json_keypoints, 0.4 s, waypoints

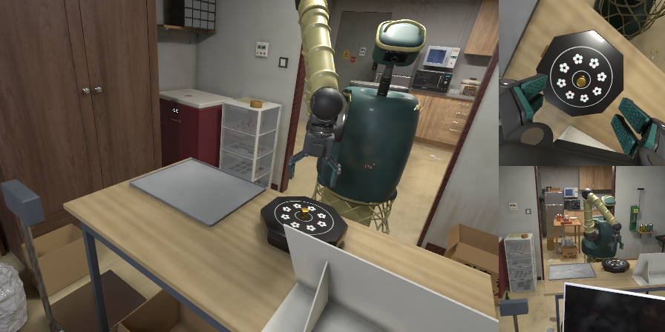R 599 -210 193, 0 0 -100, -3 100 0, 112. Camera 1409 -195 565, -88 -23 -40, -29 95 9
{"arm": {"points": [599.5, -209.7, 312.6, 601.5, -275.6, 192.6, 597.5, -143.7, 192.7]}}

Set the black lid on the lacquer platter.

{"done": true}
